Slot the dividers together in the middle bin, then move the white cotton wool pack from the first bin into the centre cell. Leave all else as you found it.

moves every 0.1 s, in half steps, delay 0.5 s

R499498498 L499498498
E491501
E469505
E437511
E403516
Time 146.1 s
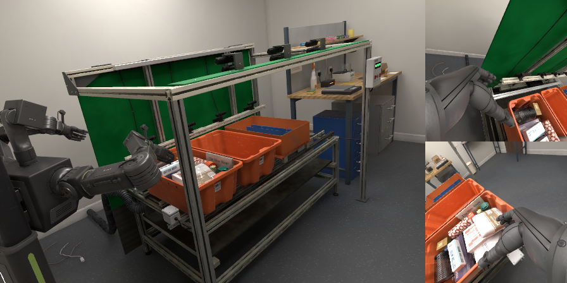C519 R425609549487552584591541489081t513490603i518589604m503589605r489590602l476588586e432584444 L314585603579547539557468424081t513510603i518411604m503411605r489410602l476412586e220568568

E375521
E358523
E354524
E364523
E386519
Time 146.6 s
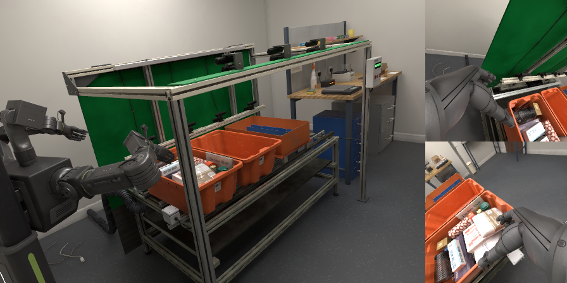C519 R425609549487552584591541489081t513490603i518589604m503589605r489590602l476588586e432584444 L314585603579547539557468424081t513510603i518411604m503411605r489410602l476412586e220567568

E418514
hold
hold
L498500498
hold
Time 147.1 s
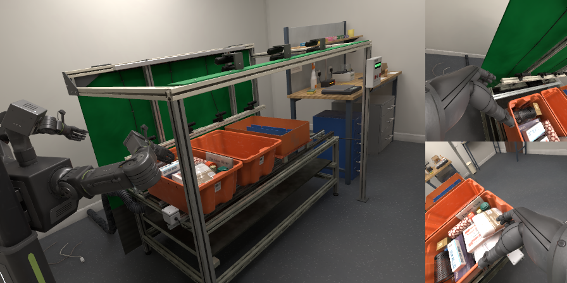C519 R426609549487552584591540489081t513490603i518589604m503589605r489590602l476588586e432584444 L315585603579547539557468424081t513510603i518411604m503411605r489410602l476412586e220567568

hold
hold
hold
R490500492498496506500e496498496 L492510504496502498500
R480504484494492512500e494496486 L486522508490502496500e482516494
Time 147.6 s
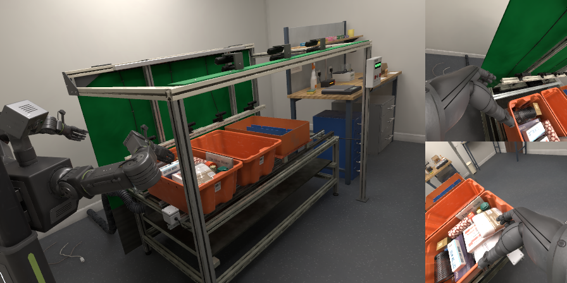C519 R426609549487552584591540489081t513490603i518589604m503589605r489590602l476588586e432584444 L315585603579547539557468424081t513510603i518411604m503411605r489410602l476412586e220567568

R468508472490488524500e484484472 L476542516480504494500e470532490
R460514464488488534500 L468556520474504492500
R458520458488488542500 L462568520470504490500
R462526458492492546500 L458574518468504488500
R466530460495494548500 L456576516468504486500
R470532462499498550500 L454576512468502484500
R472534468501500550500 L452578508470502484500
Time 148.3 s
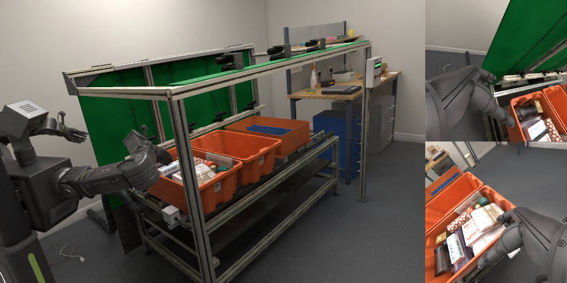C519 R421610546477554581587549492081t513490603i518589604m503590605r489590602l476588586e430582440 L312590605581548534555461426081t513510603i518411604m503411605r489410602l476412586e216572567

R474534472501502550500 L452578504470500484500
R476536476503504550500 L450578501470500482500
R478538478503506548500 L448580497470498482500
R478542482503508548500 L448580491472496482500
R478544482503510548500 L446580487472496482500
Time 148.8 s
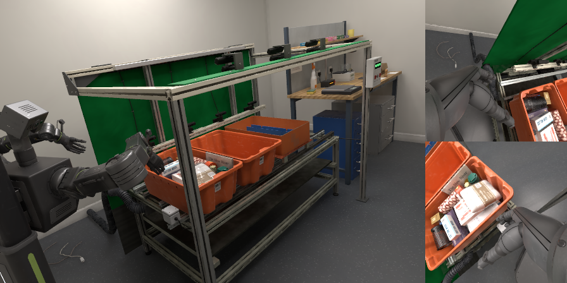C519 R414616538458545578567574493081t513490603i518589604m503590605r489590602l476588586e423576431 L304605608586546522548440436081t513510603i518411604m503410605r489410602l476412586e207585563

R480548484503512548500 L446580481472494480500
R480550484503512548500 L446580477472492480500
R480556484500514546500 L446580471472492480500e471556428
R478560484498516546500 L446578465472490482500e475560424
R476566484496516546500 L448576459472490482500e479560420
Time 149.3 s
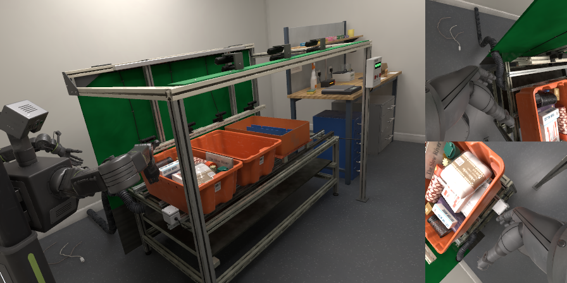C519 R409623535449530581541591492081t513490603i518589604m503590605r489590602l476588586e421576427 L295619607591539515541425448081t513510603i518411604m503410605r489410602l476412586e200595555

R474570482494518544500 L448576455472488482500e483550418
R472578478490518544500 L449574449474488482500e485546410
R470584474488520542500 L451572443474486482500e489542406
R466590468484520542500 L453568436474486482500e493540400
R462594462482520540500 L455564432474486484500e499534402
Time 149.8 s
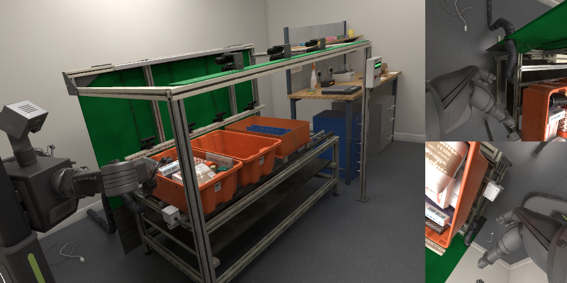C519 R405634532451511586505599491081t513490603i518589604m503590605r489590602l476588586e421580426 L283636601595528513531410468081t513510603i518411604m503410605r489410602l476412586e193609538

R458598454478520538500 L457560428474486484500e503528398
R451602447474520536500 L461556424474486484500e507522398
R445604439470518534500 L465552418474486482500e509506398
R443602433468516532500 L469548416474488484500e507486408
R449586437470514526500 L475538424478488486500e505468428
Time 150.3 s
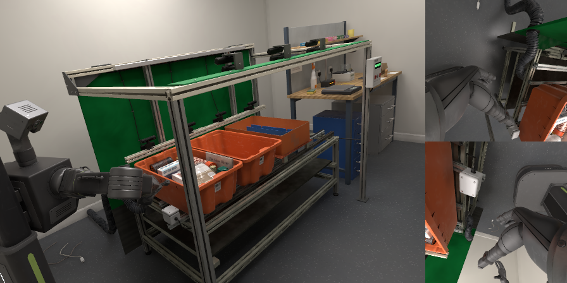C519 R400649528459504591477596486081t513490603i518589604m503590605r489590602l476588586e423585427 L275649592597520517522404486081t513510603i518411604m503410605r489410602l476412586e191616524

R457566446476510518500 L481526440482492488500e499458450
R472540464484506510500 L490516462488494492500e498466472
hold
R494508492
hold
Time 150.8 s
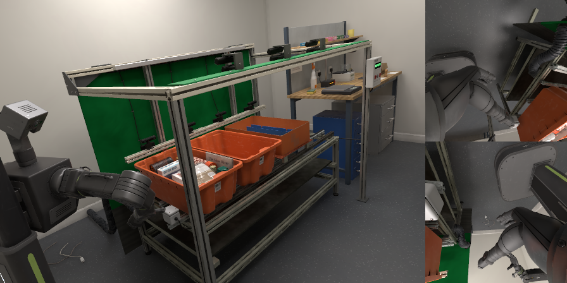C519 R390669517470511595452584475081t513490603i518589604m503590605r489590602l476588586e426591430 L268659576596512524511401505081t513510603i518411604m503410605r489410602l476412586e192620503

hold
hold
B500500499
B501496492
B502490478
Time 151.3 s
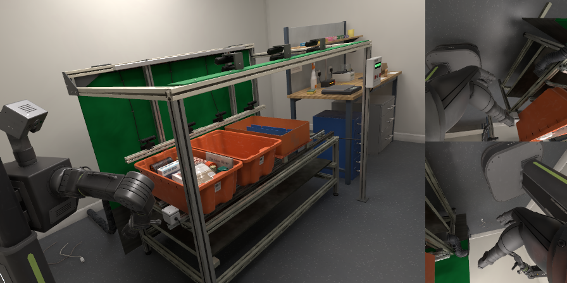C519 R386676512473518595446578470081t513490603i518589604m503590605r489590602l476588586e427594431 L266662570596509527507401511081t513510603i518411604m503410605r489410602l476412586e192614497

B503484462
L504498498 B503478448
B504473437
B505470430
B505469427
B504469428
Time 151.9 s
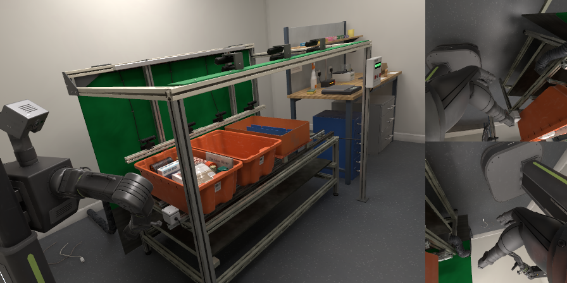C519 R389676508476518595445578471081t513490603i518589604m503590605r489590602l476588586e428594427 L272662572597509522507401511081t513510603i518411604m503410605r489410602l476412586e195614499

R500500500 B504471433
B504475443
B503481455
B502488470
B501494486
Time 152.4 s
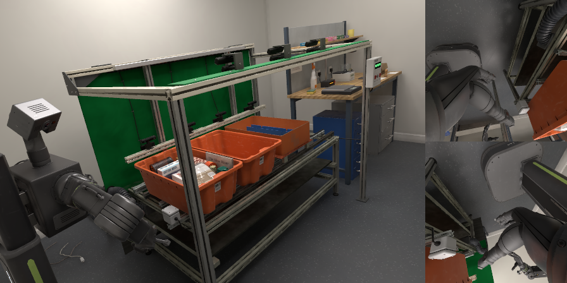C519 R410676479502518598439578487081t513490603i518589604m503590605r489590602l476588586e425594390 L314662571599510496510401509081t513510603i518411604m503410605r489410602l476412586e221614523

B500495499
B500491506
B500484510
B501475514
B501468518
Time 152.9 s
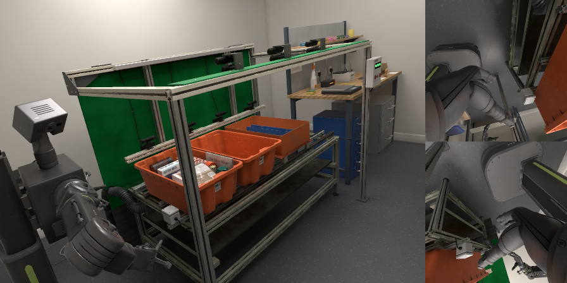C519 R418676461516518597438578496081t513490603i518589604m503590605r489590602l476588586e420594371 L336662566598510482511401507081t513510603i518411604m503410605r489410602l476412586e237614532

B501461521
B501455524
B502449528
B502443531
B503438533
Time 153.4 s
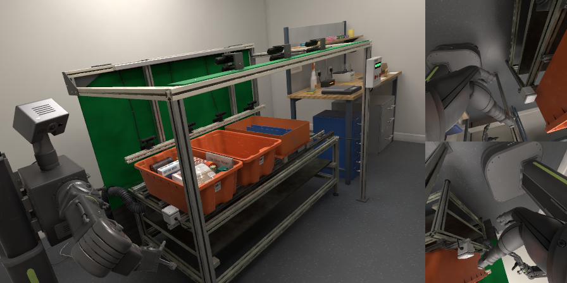C519 R423676459513518597438578494081t513490603i518589604m503590605r489590602l476588586e427594369 L337662561598509485511401508081t513510603i518411604m503410605r489410602l476412586e240614525

B503435535
B503432537
B503429539
B503426540
B503425540
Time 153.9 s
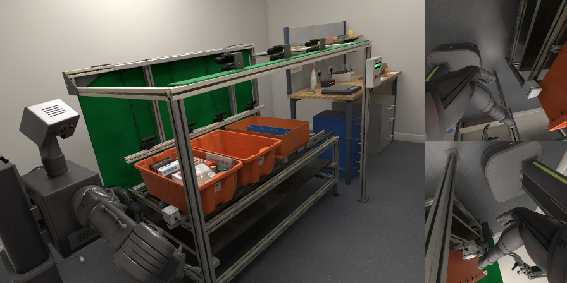C519 R444676447502518598439578487081t513490603i518589604m503590605r489590602l476588586e459594358 L347662539599509496510401509081t513510603i518411604m503410605r489410602l476412586e255614491

B504425540
B504426540
B503427540
B503430539
B503432537
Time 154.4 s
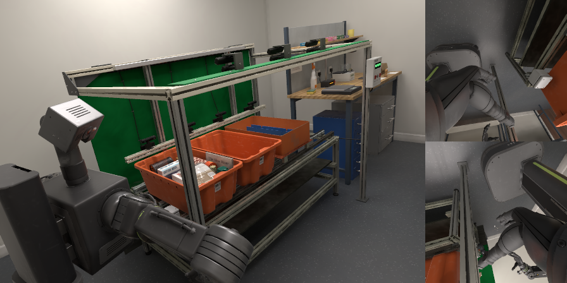C519 R472676436488518598442578479081t513490603i518589604m503590605r489590602l476588586e499594350 L363662514599509510508401510081t513510603i518411604m503410605r489410602l476412586e278614453

B503436535
B503440532
B502445530
B501451527
B501457524
